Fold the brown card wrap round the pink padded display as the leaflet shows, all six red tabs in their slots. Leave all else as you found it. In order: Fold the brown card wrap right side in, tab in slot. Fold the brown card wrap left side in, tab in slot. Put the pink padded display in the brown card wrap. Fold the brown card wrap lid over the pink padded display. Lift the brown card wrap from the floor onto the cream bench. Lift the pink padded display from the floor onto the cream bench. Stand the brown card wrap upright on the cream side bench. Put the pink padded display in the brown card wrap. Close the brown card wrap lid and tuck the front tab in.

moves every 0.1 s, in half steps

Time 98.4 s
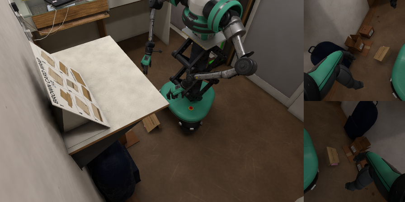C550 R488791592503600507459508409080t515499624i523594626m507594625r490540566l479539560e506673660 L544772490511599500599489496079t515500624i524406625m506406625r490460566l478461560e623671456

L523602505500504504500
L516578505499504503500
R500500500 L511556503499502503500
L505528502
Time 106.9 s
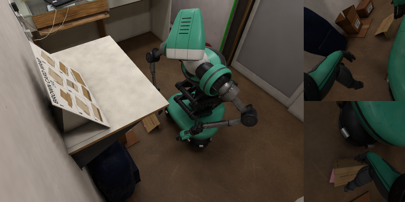C550 R503881548448586503584551484095t515492624i521601626m504603625r487603622l472601604e499756589 L562847448509600499599491492079t515500624i524406625m506406625r490460566l478461560e647746428

R480520477511414494500
R480514479508428493500
R484508484506446494500
R491504491503470496500
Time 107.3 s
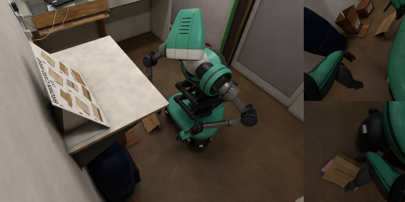C550 R499885543456588483582547531095t515492624i521601626m504603625r487603622l472601604e494757578 L562847448508600499599491492079t515500624i524406625m506406625r490460566l478461560e647746428

R496500497502490499500
R500500500
hold
hold
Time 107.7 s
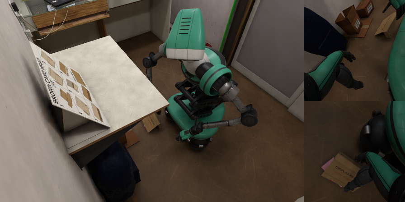C550 R499885543457588481581547535095t515492624i521601626m504603625r487603622l472601604e494757577 L562847448508600499599491492079t515500624i524406625m506406625r490460566l478461560e647746428

hold
R507516492501500497500
R514532483503500494500
R515540481504502491500
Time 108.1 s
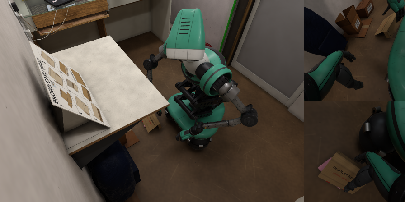C550 R500889540460590483582544536095t515492624i521601626m504603625r487603622l472601604e495760574 L562847448509600499599491492079t515500624i524406625m506406625r490460566l478461560e647746428

R512542484504502491500
R508544489503500494500
R503544494502500495500
R501542497
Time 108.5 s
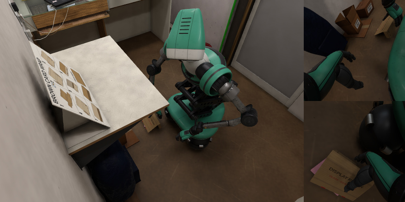C550 R502898539464592484585539536095t515492624i521601626m504603625r487603622l472601604e502766564 L562847448509600499599491492079t515500624i524406625m506406625r490460566l478461560e647746428

R499538498501500497500
R499530498
R500522500501500497500
R501512502
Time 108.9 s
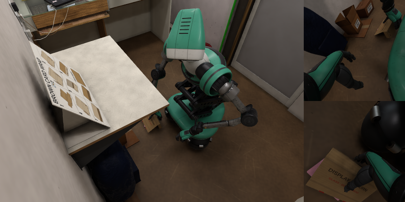C550 R502905538466593485586537536095t515492624i521601626m504603625r487603622l472601604e511771556 L562847448509600499599491492079t515500624i524406625m506406625r490460566l478461560e647746428

hold
hold
hold
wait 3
R497498499
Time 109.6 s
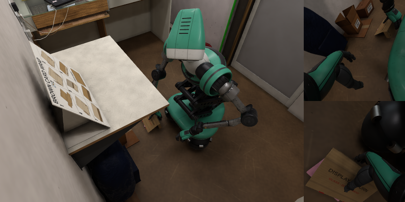C550 R502905539466593485585537536095t515492624i521601626m504603625r487603622l472601604e512772555 L562847448508600499599491492079t515500624i524406625m506406625r490460566l478461560e647746428

hold
hold
hold
Rt500505500i500498500m500495500r500494500l500499500
Rt500511500i500492500m500489500r500489500l501495503
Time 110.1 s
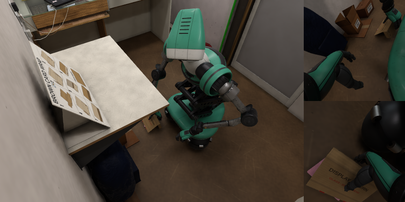C550 R502905539466593485585537536089t515495625i521598627m504600625r487599622l472600604e512772555 L562847448508600499599491492079t515500624i524406625m506406625r490460566l478461560e647746428

Rt500511500i500493499m500488500r500488500
Rt500510500i500495499m500488500r500488500l501493504
Rt500499500i500493499m500495500r500495500l500494503
Rt500506500i500499500m500499500l500494502
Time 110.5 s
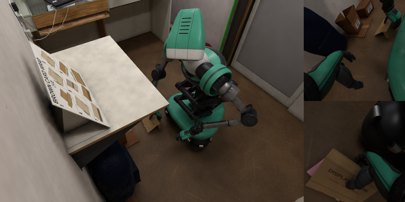C550 R502905539466593485585537536073t515501624i521589626m504589626r487587622l473592608e512772555 L562847448508600499599492492079t515500624i524406625m506406625r490460566l478461560e647746428

Rt500510500
Rt500512500i500501500r500499500l500498501
R501500502499500503500t500509500i500498500m500498499l500498501
R501500502498500508500t500507500i500497500
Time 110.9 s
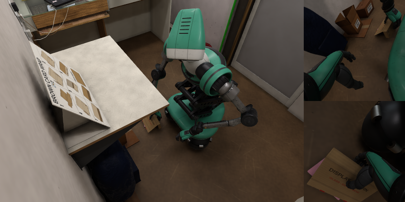C550 R502905539464592484585539536071t515505624i521591626m504591625r487588622l472589609e511772556 L562847448508600499599492492079t515500624i524406625m506406625r490460566l478461560e647746428

R500498500496500514500m500497500l500499500
R498496501493500517500t500508500i500496500m500496500l500499500
R497492499493500513500r500498500
R497488499t500507500i500495500m500495500l499500499
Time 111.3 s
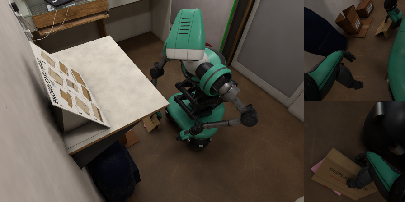C550 R501903538456588481581548535065t515509624i521589625m504588625r487586621l473584611e508770560 L562847448508600499599492492079t515500624i524406625m506406625r490460566l478461560e647746428

R499478498499500503500t500506500i500495500m500495500l499500499
R498470501t500506500i500495500m500495500r500499500l499500499
R498472501t500506500i500495500m500495500l499501498
R500486500t500506500i500496500m500496500r500499500l499501498
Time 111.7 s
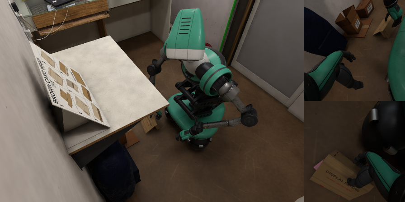C550 R501898538455587481580548535053t515515624i521583625m504583625r487585621l473582611e503767565 L562847448508600499599492492079t515500624i524406625m506406625r490460566l478461560e647746428

R499496498t500495500i500501500m500501500l499506498
Rt500494500l500505499
hold
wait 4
R503500501
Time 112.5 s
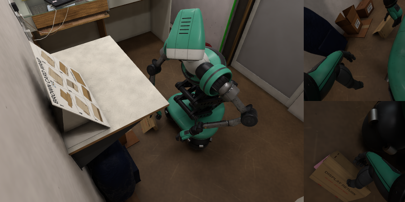C550 R501898538455587481580548535059t515510624i521585625m504584625r487585621l473587609e502766565 L562847448508600499599492492079t515500624i524406625m506406625r490460566l478461560e647746428

R508500498 B502498498
R514500492500498500500 B505496495
R518500488500496500500 B508495492
R520500487500496500500 B510494491
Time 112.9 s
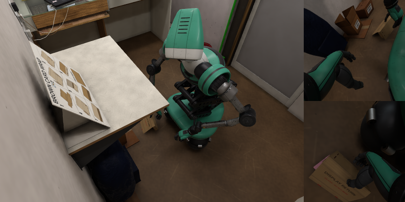C550 R501898538455587481580548535059t515510624i521585625m504584625r487585621l473587609e501767566 L559847449508600499599492491079t515500624i524406625m506406625r490460566l478461560e643746428

R519498489500496500500 B509494492
R516500491 B507495494
hold
hold
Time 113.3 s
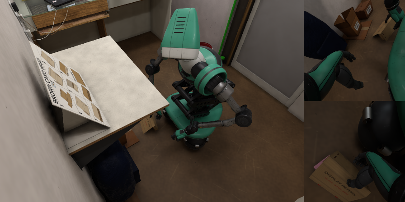C550 R501898538455588481580548535059t515510624i521585625m504584625r487585621l473587609e499767567 L554847450509600499599491489079t515500624i524406625m506406625r490460566l478461560e638746427

R502498499
hold
R500500500
hold
hold
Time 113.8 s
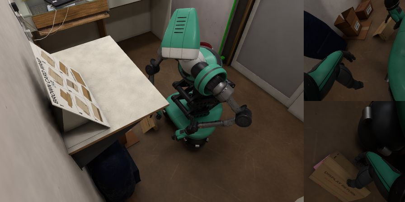C550 R501898538455588481580548535059t515510624i521585625m504584625r487585621l473587609e499768567 L554847450508600499599491489079t515500624i524406625m506406625r490460566l478461560e638746427

hold
Re508504507
R502500499e519508519
Re530512525
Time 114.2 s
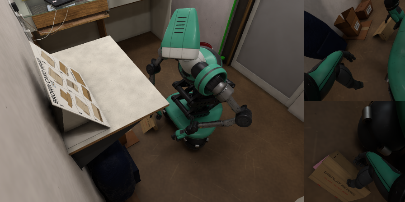C550 R501898538456588481580548535059t515510624i521585625m504584625r487585621l473587609e501768569 L554847450508600499599491489079t515500624i524406625m506406625r490460566l478461560e638746427

Re532512526
R498500501e536512524
Re538512520
Re539512517
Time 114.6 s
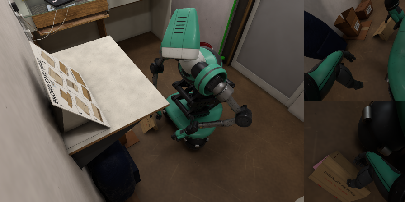C550 R501898538456588481580548535059t515510624i521585625m504584625r487585621l473587609e508771574 L554847450508600499599492489079t515500624i524406625m506406625r490460566l478461560e638746427

Re540512515
Re541512512
R499498498e543510508
Re545510503
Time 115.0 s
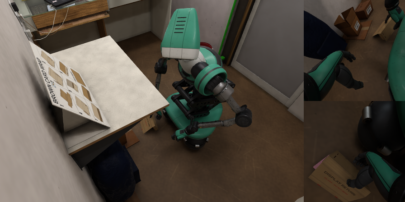C550 R501898538456588481581548535059t515510624i521585625m504584625r487585621l473587609e517773576 L554847450508600499599491489079t515500624i524406625m506406625r490460566l478461560e638746427

Re546510500
R500500500e544510497
Re545510494
Re544508490
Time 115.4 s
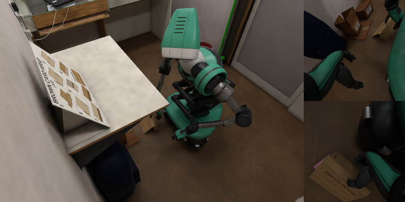C550 R501898538456588481581548535059t515510624i521585625m504584625r487585621l473587609e526775575 L554847450508600499599492489079t515500624i524406625m506406625r490460566l478461560e638746427

Re546508484
R499500498e544506481
Re544506476
R498500501e543504474
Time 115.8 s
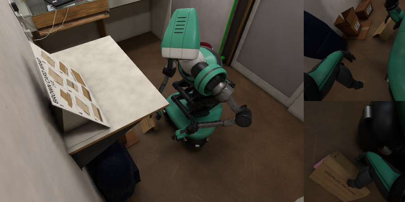C550 R501898538456588481581548535059t515510624i521585625m504584625r487585621l473587609e535777571 L554847450508600499599491489079t515500624i524406625m506406625r490460566l478461560e638746427

Re541502471
R496498502t500497500i500502500m500503500r500503500l500503500e529502470
R485498510505502497500t500491500i500508500m500509500r500508500l500508498e500500484
R472498520511504494500t500486500i500512500m500514500r500512500l500511496e469502497
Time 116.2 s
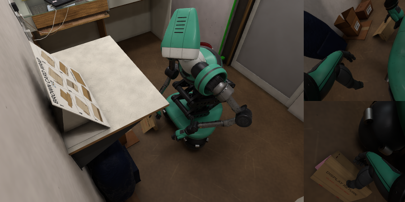C550 R500898539457588482581547535066t515507624i521588625m504588625r487588622l472591609e540777566 L554847450508600499599492489079t515500624i524406625m506406625r490460566l478461560e638745427

R465500524512504493500t500486500i500511500m500513500r500511500l500510495e449502498
R470508521510504490500r500509500e441498489
R477520512508502489500i500505500l500503499e433498468
R481530506506502490500l500500501e426494444
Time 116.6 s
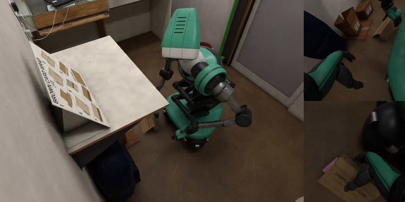C550 R494901544463592490585538536093t515492624i521601625m504601625r487601622l472601604e528777563 L554847450508600499599491489079t515500624i524406625m506406625r490460566l478461560e638746427

R479530507505502493500m500501500e421486418
R491520500503500494500l499500500e425476409
R506508494l500502499e453480439
R509500495e483492477
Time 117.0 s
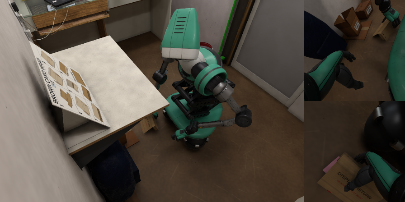C550 R493905544466594492586534537094t515492624i521601625m504601625r487601622l472600605e514774548 L554847450508600499599491489079t515500624i524406625m506406625r490460566l478461560e638746427

R504498503501500497500l500502499e498498496
hold
hold
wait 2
R500500500498500501500m500499500
